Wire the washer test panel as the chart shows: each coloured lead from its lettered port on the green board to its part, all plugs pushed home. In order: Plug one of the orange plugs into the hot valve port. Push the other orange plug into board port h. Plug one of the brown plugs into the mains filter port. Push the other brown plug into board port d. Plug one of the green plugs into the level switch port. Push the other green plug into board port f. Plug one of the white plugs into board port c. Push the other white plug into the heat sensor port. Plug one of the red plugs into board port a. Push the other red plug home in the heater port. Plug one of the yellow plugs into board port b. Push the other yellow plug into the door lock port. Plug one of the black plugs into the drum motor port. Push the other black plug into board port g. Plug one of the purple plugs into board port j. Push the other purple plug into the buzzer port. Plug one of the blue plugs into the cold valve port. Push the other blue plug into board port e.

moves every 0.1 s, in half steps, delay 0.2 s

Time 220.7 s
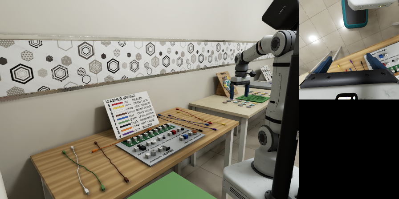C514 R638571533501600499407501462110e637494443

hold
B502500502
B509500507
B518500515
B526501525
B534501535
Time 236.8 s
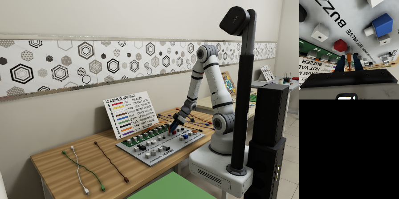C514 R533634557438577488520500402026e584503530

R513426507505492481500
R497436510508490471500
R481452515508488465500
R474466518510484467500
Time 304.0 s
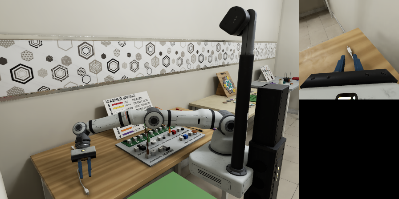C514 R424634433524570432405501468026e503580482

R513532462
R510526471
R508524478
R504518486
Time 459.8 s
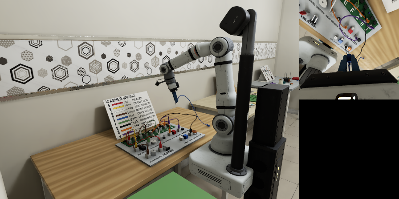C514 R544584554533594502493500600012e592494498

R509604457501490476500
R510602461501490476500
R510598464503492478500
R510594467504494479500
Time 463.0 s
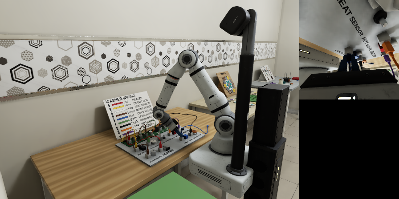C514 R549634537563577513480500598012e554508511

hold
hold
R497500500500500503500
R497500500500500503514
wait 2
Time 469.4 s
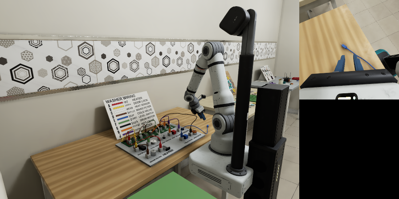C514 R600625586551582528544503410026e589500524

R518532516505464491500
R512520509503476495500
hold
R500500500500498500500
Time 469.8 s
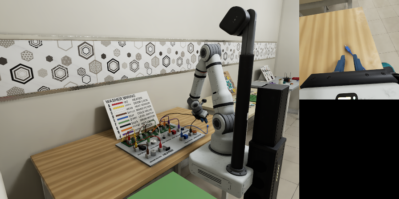C514 R604633590547577544567502426026e588502530

hold
hold
R518512519495494507508
R534526537490490510500
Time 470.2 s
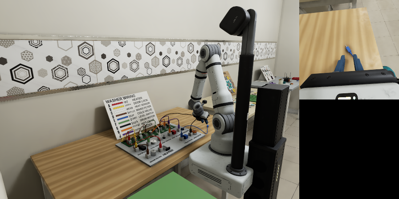C514 R604633590547577544568502426026e588502530

R537536537492492509500
R523534525495496504500
R512530516498498501500
R510526513
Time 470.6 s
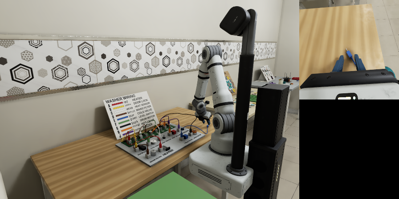C514 R610639596540581542571502430034e593505537

R506520508
R502514503
hold
R500504500500500500466
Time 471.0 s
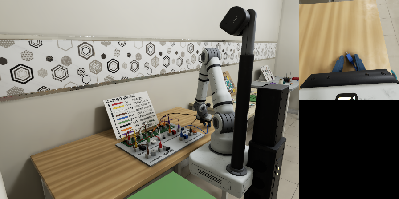C514 R611644598540581542571501430034e593508542

hold
hold
hold
R500504503
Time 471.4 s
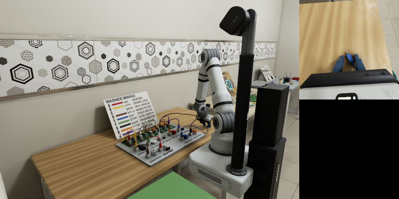C514 R612644598540581542571501430029e593508543

hold
hold
hold
hold
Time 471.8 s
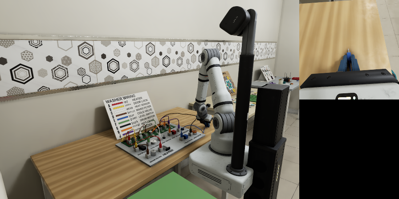C514 R612644598540581542571501430012e593508543

hold
R491476502502504503500
R480446498505510506500
R466422489511518511500
R454416483517522515500
R445416482519524518500
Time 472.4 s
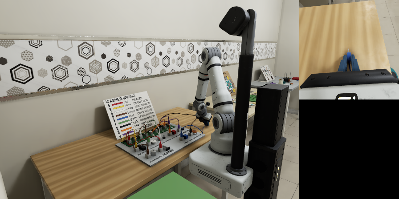C514 R609636597540581542568505427012e593503532

R442418482519526521500
R445420482520528522500
R449424484519528524500
R450430486519526524500
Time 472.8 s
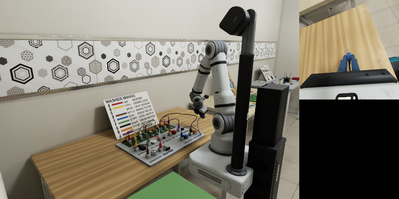C514 R598619593537580547552524418012e594496512

R453432489517526525500
R454436490518526526500
R454440490517526528500
R456442489517524528500
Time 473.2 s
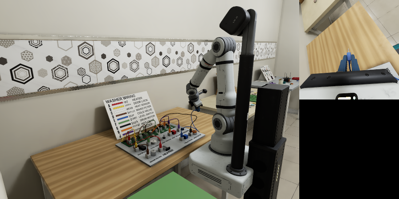C514 R586603590531580552526545415012e598494498

R456442489515522529500
R457442488516522530500
R457444488516522530500
R457448488515522532500
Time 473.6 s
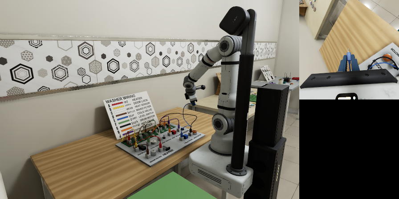C514 R578592588525579556504556418012e604494488

R454456488513520533500
R450466486513518533500
R444476483513518533500
R441486483512518534500
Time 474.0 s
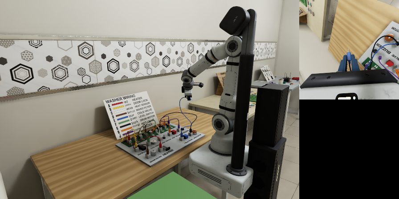C514 R568581584515577562475563427012e609494482

R438492483510516535500
R433498479507514538500
R425500475508510539500
R420502476508508539500
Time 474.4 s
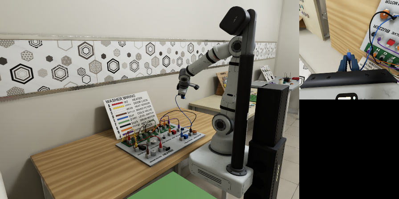C514 R556580581505575566454560435012e611495482

R420502476505506539500
R421500478502506542500
R420500476502504542500
R417500476499504541500
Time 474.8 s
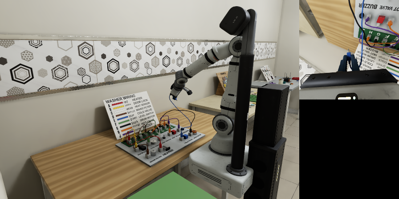C514 R540580576489571569434547441012e611494484

R413504474498506540500
R411518474495508539500
R415540473493508536500
R430568479491508527500
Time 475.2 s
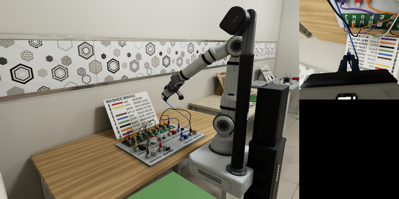C514 R522581571472566570421526445012e605494489

R446592484489510519500
R457604488490510513500
R460608488492510509500
R463606489499510508500
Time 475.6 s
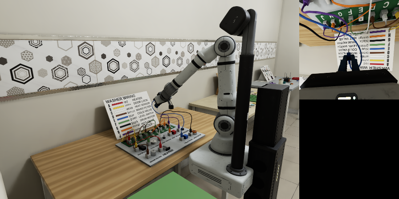C514 R508596566466564568414508449012e587495498

R466602489503508510500
R473590491507506512500
R482574494508504514500
R489550496
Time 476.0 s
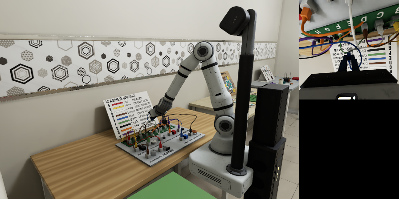C514 R500620564466561571411502455012e563502506

R496528498
hold
hold
hold
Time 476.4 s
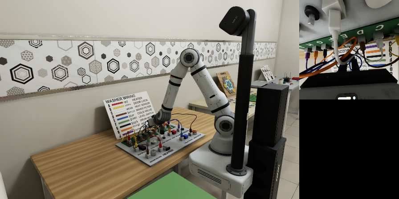C514 R499627563464558573410500456012e555507509

hold
hold
R501504502
R501510502
R500512503
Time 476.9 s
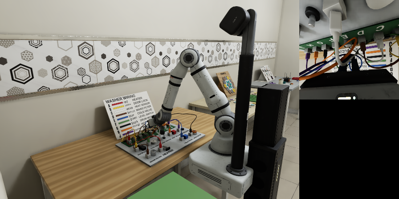C514 R499627564464558573410500456012e555507509

R498510501
R500508500
R500508500
R500510500
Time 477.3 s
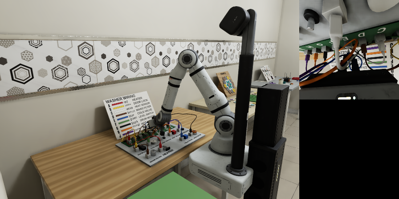C514 R499629564464558573410500456012e553509510

R500508500
hold
hold
hold
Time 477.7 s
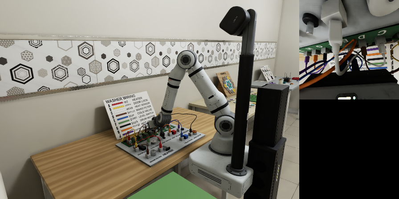C514 R499631564464558573410499456012e551509510

hold
R500506500
R500510500500500500500
R500512500
R500512500
R500512500
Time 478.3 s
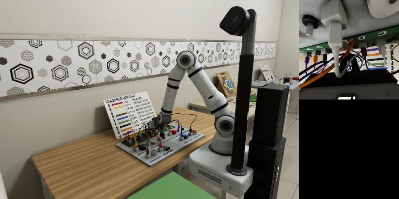C514 R499632564464558573410499456012e550510510

R500516500
R501518502
R501518502
hold
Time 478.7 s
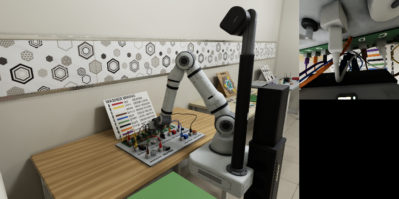C514 R499633564463557573410499456012e548511511

hold
R501506502
R500500500498500497514
R500498500
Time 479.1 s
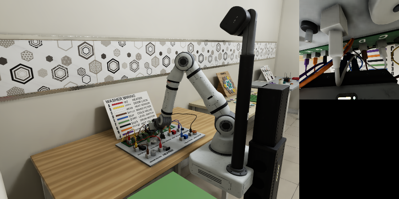C514 R499633564463557573410499456012e548511511

hold
hold
hold
hold
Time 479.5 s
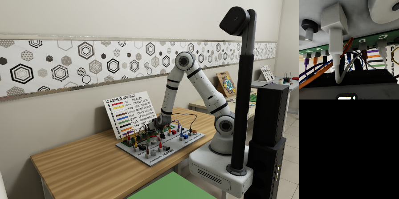C514 R499633564464558573410500456026e549511511

R509472485497504492500
R516446472491508482500
R520432464484510480500
R517438466481510479500
R515438470480510481500
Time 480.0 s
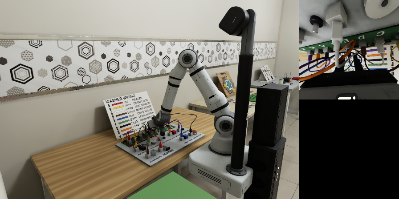C514 R501624559473565571409506460026e560504505

R515436468478508485500
R516440469475506484500
R517446474472506484500
R514450476469506484500
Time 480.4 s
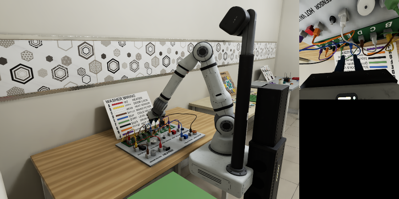C514 R504613553484576562408510463026e575498499

R513452474468504485500
R513452474464502487500
R513450474464500490540
R514452476463500491540
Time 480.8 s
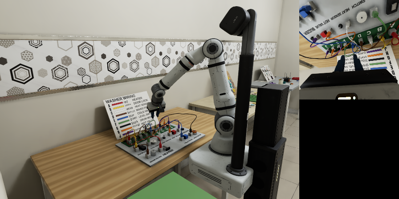C514 R507601547495591542408512463026e584496498

R513454477463498491540
R511454479464496493540
R509450480464496493500
R509434483464496493500
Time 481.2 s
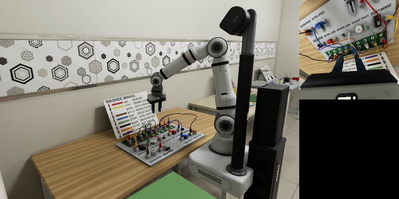C514 R510590542500599517409507459048e588495498

R504426486467494493500
R504448492479496496500
R502480496492498499500
hold
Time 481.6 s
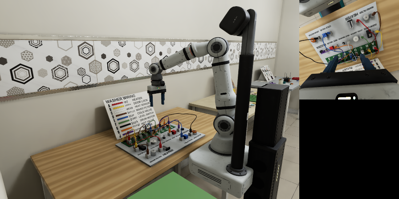C514 R511578539503600496411501455070e588495499

hold
hold
hold
hold
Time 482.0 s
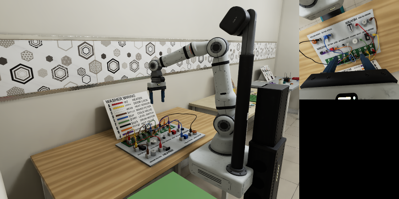C514 R511577539503600494411500455070e588495499

hold
hold
hold
hold
